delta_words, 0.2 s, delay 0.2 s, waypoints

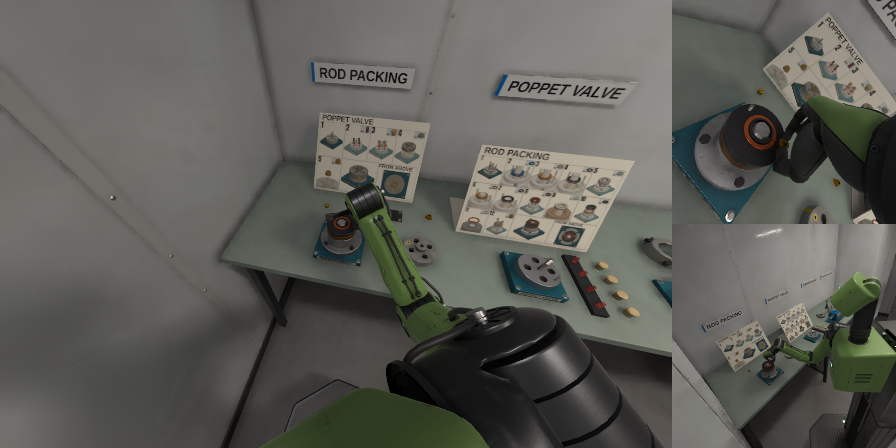R 62 528 473, 13 99 4, -11 -3 99, 5, tips 19 32 107, 18 59 109, 6 45 63, -10 43 56. Base. Head -26 49. Camera 638, 0 75 66, 100 0 0

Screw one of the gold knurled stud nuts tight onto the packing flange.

R left 1 up 11 tipleft 1 close 5t502518489i504481488m500500500r500500500 B500500500
